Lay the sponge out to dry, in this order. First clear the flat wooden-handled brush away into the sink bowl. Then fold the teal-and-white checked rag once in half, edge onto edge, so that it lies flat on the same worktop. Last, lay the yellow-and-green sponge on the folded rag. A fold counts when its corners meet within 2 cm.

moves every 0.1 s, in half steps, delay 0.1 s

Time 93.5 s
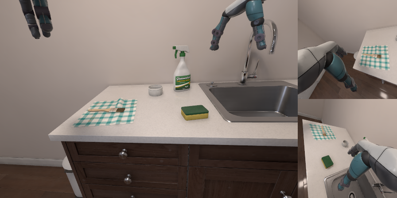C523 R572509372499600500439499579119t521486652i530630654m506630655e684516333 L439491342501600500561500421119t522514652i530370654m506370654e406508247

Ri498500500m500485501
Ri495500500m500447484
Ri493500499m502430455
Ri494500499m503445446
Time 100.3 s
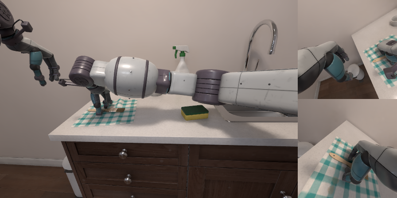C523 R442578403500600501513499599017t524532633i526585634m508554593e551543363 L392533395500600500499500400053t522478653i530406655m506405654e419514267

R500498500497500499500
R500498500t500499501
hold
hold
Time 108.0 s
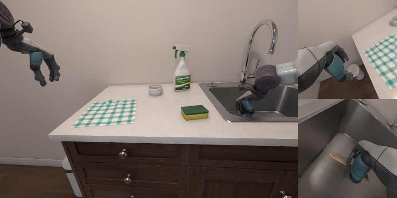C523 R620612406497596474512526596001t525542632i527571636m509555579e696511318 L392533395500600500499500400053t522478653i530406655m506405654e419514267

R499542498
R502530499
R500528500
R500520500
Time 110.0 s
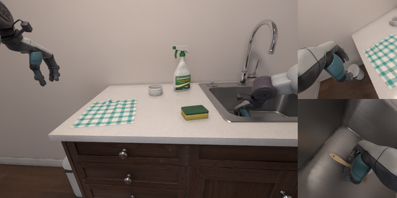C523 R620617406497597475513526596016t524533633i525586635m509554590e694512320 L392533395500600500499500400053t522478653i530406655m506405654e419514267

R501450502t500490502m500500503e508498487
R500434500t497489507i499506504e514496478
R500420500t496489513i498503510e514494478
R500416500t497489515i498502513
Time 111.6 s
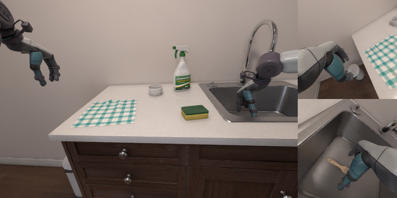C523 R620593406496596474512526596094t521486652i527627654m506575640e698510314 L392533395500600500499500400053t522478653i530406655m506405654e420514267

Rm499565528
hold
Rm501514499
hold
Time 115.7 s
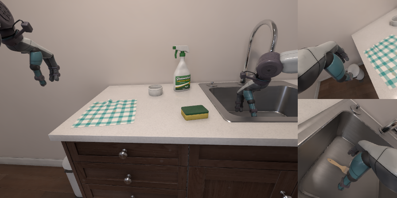C523 R620592406497597474512526596119t521486652i529628654m506631654e698510314 L392533395500600500499500400053t522478653i530406655m506405654e419514267

R500416500504498499500 L510510499
R497398499504496501500e507500485 L510510499
R496386499504498501500e505502490 L513514500
R487388500504498499500t500507501i500498500m500498500e502506499 L515516501
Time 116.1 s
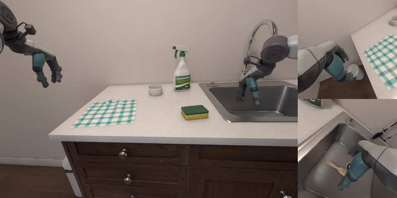C523 R619569406497598478511522597119t521487652i529628654m506631654e700509311 L395536395500600500499500400053t522478653i530406655m506405654e419517266

R461400499504496499500t500510501i500495500m500494500 L518516502
R431418497504496499500t500512501i500492500m500491500 L520520502
R405448495506496498500t500511500i501494499m500490500 L522522501
R390476494t500511500m500489500 L522524501
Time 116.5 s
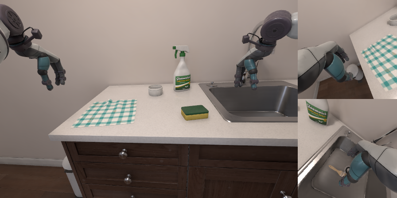C523 R607554406498598482509518598100t522499653i529618656m506622654e695511318 L399539395500600500499500400053t522478653i530406655m506405654e418520265

R383494492504498499500t500511500i500495499m500489500 L522524501500498500500
R383500492504498501500t500511500i500493500m500489500 L522522503
R383500492504496501500t500511500i500490500m500489500 L524524502
R383502492504496501500t500512500i500489500m500489500 L525524500
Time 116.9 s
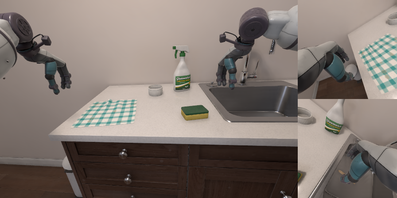C523 R582553404498599485507515599076t522513653i530610655m506608654e683515335 L404544396500600500500500400053t522478653i530406655m506405654e417524263

R384502494506498500500t500509500i500489500m500489500 L523524500e493510492
R383502492506498500500t500502500i500489500m500490500e416522576 L524522502e495510493
R383500492504496501500t500501500i500495500m500495500e413518571 L523522500
R385498492504496501500t500501500i500495500m500496500e405516567 L528522501
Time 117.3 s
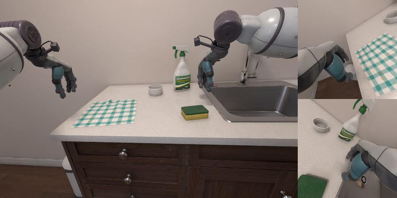C523 R555554402499599489505511599056t522520653i530597655m506596654e666520350 L409549396500600500500500400053t522478653i530406655m506405654e416527262

R385500492504498501500t500503500m500499500e404518564 L525522500500498500500
R383502492506498500500t501513498i500491498m500495499e396516560 L526522501
R383500492506496500500t500501500i500499500m500499500e394514554 L523522500
R383498492506496500500e394510548 L524516502502500499500
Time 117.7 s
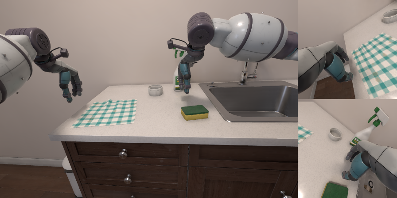C523 R530554401499600492503508600046t522526652i530592654m506593654e644523363 L415553396499600500501500400053t522478653i530406655m506405654e416530261

R387502491e392510542 L525522500
R385500492504498501500e390508537 L525520500
R383502492506498500500e388506531 L522516501
R385500492506496500500e388504525 L520516502
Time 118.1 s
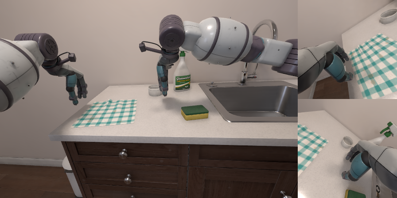C523 R509554400500600495502505600051t521522653i530594655m506594654e620525371 L419557396500600501501501400053t522478653i530406655m506405654e416534261

R385502492506496500500e388504518 L517512500
R387510491506498500500e392504513 L517512500500498500500
R389522492507498502500e396506507 L515510499
R398530493 L513510500
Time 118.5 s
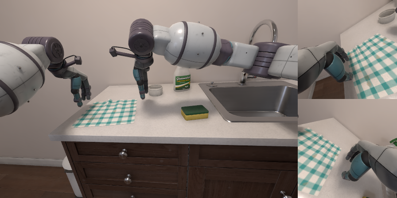C523 R485556398500600498500502600051t521522653i530594655m506594654e597526374 L423560396499600501502501400053t522478653i530406655m506405654e416535260

R422532496504498501500 L509506501
R448528497504498501500 L507504502
R476518498
R493506498 L504498499
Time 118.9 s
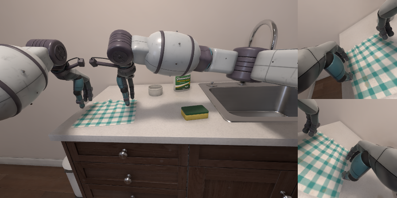C523 R472561397501600500499500600051t521522653i530594655m506594654e586529373 L424561396500600501502501400053t522478653i530406655m506405654e416536261

hold
hold
R503520508501498502500 L498522505
R503540514501496502500 L494544508499498498500
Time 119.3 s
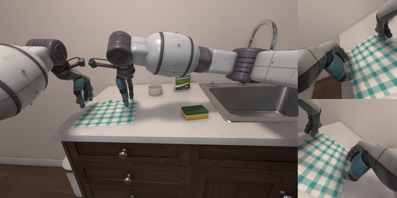C523 R473564398500600501498499600051t521522653i530594655m506594654e586529373 L424563397500600501502501400053t522478653i530406655m506405654e416537261

R503548514 L495554510
R501540510e510512499 L494546508
R501534504 L497538503
R502526499 L500528500
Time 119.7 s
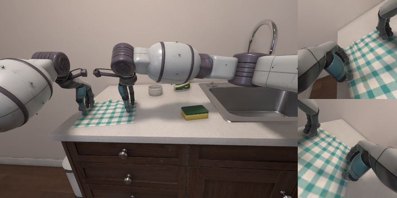C523 R473571400500600501497499600051t521522653i530594655m506594654e588533373 L423572398500600500503500400053t522478653i530406655m506405654e418541261

R501516497 L502518499
R500512500500498500500
hold
R501510502t499498501
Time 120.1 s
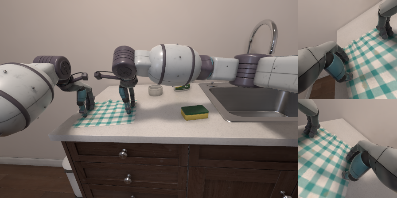C523 R473572399499600500496500600050t522523653i530594655m506594654e589534373 L423573398500600501503501400053t521479653i530406655m506406654e418542261

Rt499497501
hold
R501508502t499500500i500498500m500499500 Lt500498500i500502500m500502500
Rt499504500i500494500m500495500 Lt500495500i500505500m500505500
hold
Rt499504500i500494500m500495500 Li500505500m500505500
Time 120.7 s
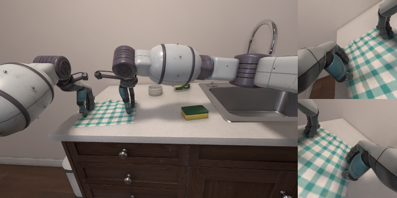C523 R473572399499600500496500600045t522524653i530590655m506590654e589534373 L423573398500600501503501400047t521476653i530410655m506410654e418542261

Rt500505500i500494500m500495500 Lt500496500i500505500m500505500
Ri500494500m500495500 L499508503t500496500i500505500m500505500
Rt500505500i500494500m500495500 Li500505500m500505500
Rt500506500i500494500m499495500 Lt500495500i500505500m500505500
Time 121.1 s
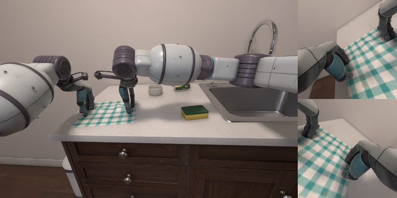C523 R473572399499600500496500600037t522526654i530583655m506584654e589534373 L423573398500600501503501400039t521475653i530415655m506415654e418542261

Rt500507500i500494500m499495500 Lt500495500i500505500m500505500
Rt500507499i500494499m500495500 Lt500494500i500505500m500505500
Rt500508499i500494499m500495500 Lt500494500i500505500m500505500
Rt500508499i500494500m500495500 Lt500494500i500505500m500505500
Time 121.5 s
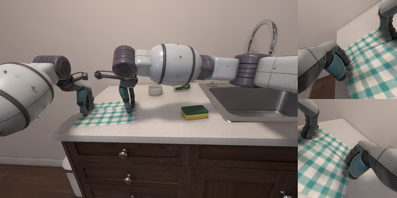C523 R473572399499600500496500600027t522530654i530576654m506579654e589534373 L423573398500600500503500400031t521472654i530420655m506421654e418542261

Rm500495500 Lt500493500i500505500m500505500
Rt500506500i500496500m500495500 Lt500493500i500506500m500505500
Rt500506500i500494500m500495500 Lt500492499i500506500m500505500
Rt500506500m500495500 Lt500492499i500506500m500505500
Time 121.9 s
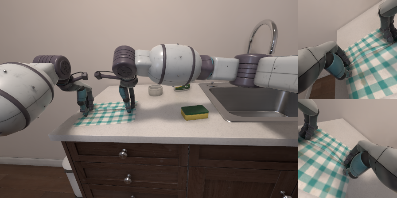C523 R473572399499600501496499600016t522535654i530571655m506573654e589534373 L423573398500600500503500400021t521468654i530427655m506427654e418542261

Rt500507500i500495500m500495500 Lt500492499i500506500m500505500
Rt500508499i500494499m500495500 Li500506500m500505500
Rt500509499i500494499m500495500 Lt500495500i500507500m500505500
Rt500509499m500495500 Lt500495500i500507499m500505500
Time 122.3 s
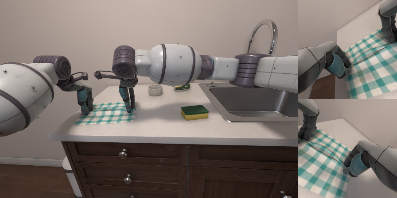C523 R473572399499600500496500600005t522540654i530564655m506567655e589534373 L423573398500600501503501400007t521460653i530433655m506433655e418542261

Rm500495500 Lt500495500m500505500
Rt500507500m500496500 Lt500494500m500505500
Rt500508499i500498500 Lt500493500i500504499
Rt500509499 Lt500494498i500505498m500501499
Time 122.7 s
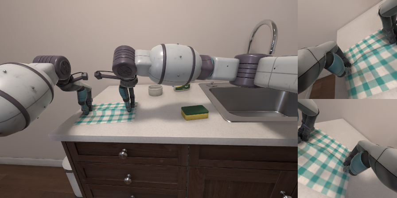C523 R473572399499600501496499600000t522544655i530563655m506561655e589534373 L423573398500600501503501400000t521457654i530438655m506439655e418542261

Rt500510499 Lt501490497i500506498m500502499
Rt500506498i500498499 Lt501488496i500507497m500503498
Rt500511497i500494498m500498499
Rt500514495i499491497m500497498
